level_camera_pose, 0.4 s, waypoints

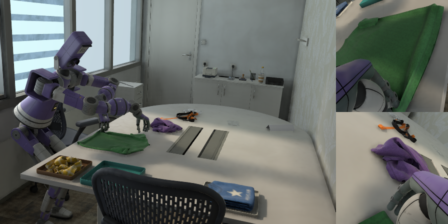R -141 739 2255, 0 100 0, 67 0 75, 32, tips 15 24 124, 21 70 125, 4 71 125, -13 70 122. L -421 761 2267, -7 99 12, -52 -14 85, 0, tips 13 -59 118, 22 -49 125, 4 -41 121, -12 -47 121. Base. Camera 782, 1 26 97, 100 -6 0
R465685814500600500567500575032t500500500i500500500m500500500r500500500 L395690817493599512448486585000t500500500i500500500m500500500r500500500 B500500500

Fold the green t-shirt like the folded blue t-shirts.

R464691814500600500567500575031 Lt508474481i497524486m501505498
